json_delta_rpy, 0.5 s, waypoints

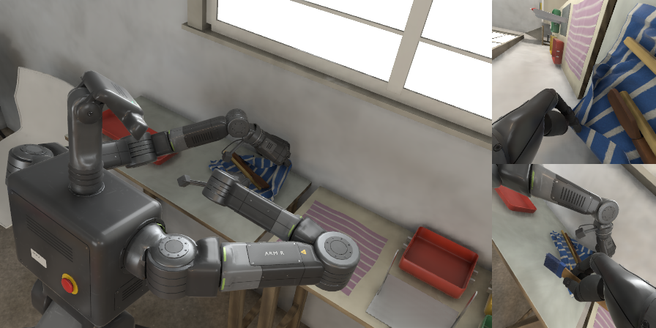R 420 -101 873, 18 3 -98, 91 37 17, 0, tips 30 49 121, 25 60 127, 6 46 123, -10 43 56, -22 42 51. L 687 -114 846, 64 -7 -77, 10 99 0, 0, tips -1 -60 115, 17 -30 116, 8 -51 127, -10 -43 56, -22 -41 51. Base. Camera -319 -608 1757, 65 41 -64, 58 -81 7

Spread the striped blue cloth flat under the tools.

{"right": {"position": {"x": -0.1, "y": -0.2, "z": 0.1}, "thumb": {"thumb_x": -9.8, "thumb_y": 31.1, "thumb_z": -20.1}, "index": {"index_x": -6.8, "index_y": -28.5, "index_z": -13.1}, "middle": {"middle_x": -0.1, "middle_y": -1.4, "middle_z": -0.7}, "ring": {"ring_x": -0.1, "ring_y": -0.1, "ring_z": 0.6}, "little": {"little_x": 1.2, "little_y": -0.7, "little_z": 0.2}}, "left": {"position": {"x": 19.7, "y": -18.1, "z": -26.8}, "rotation": {"roll": 0.0, "pitch": -0.3, "yaw": 0.0}, "thumb": {"thumb_x": 20.0, "thumb_y": -21.3, "thumb_z": -12.6}, "index": {"index_x": -0.2, "index_y": 0.7, "index_z": -0.7}, "middle": {"middle_x": -4.9, "middle_y": 24.3, "middle_z": -15.3}, "ring": {"ring_x": -0.2, "ring_y": 0.3, "ring_z": -0.1}, "little": {"little_x": 0.6, "little_y": 0.6, "little_z": 0.5}}, "base": {"forward": 0.0, "left": -0.1, "turn_left": 0.0}}
